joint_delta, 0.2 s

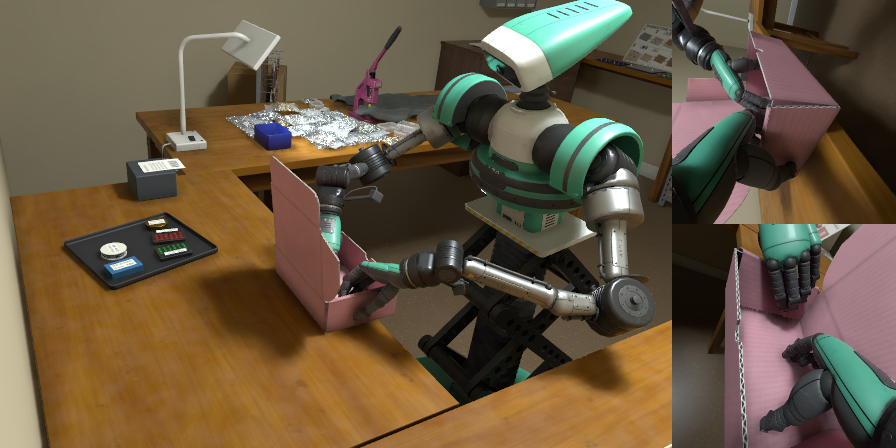R joints 54 27 -46 95 57 -70 -11, 545 -28 836, 2 0 -100, 55 83 1, 86, tips 14 -3 125, 21 96 126, 4 99 125, -13 99 122, -28 98 106. L joints 37 44 -32 107 69 -52 -72, 568 132 856, 65 -5 -76, 1 100 -5, 27, tips 15 -35 124, 21 -80 126, 4 -75 126, -12 -69 122, -27 -60 110. Torso joints 212. Base. Camera 1093 914 1525, -45 -77 -46, -88 47 8

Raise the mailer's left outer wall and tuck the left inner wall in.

R490500497490502510490485t501504501i500500500m500498501r500499500l499500500 L500499502492506506488496t500498500i500502500m500501500r500501500l500501500 B500500500
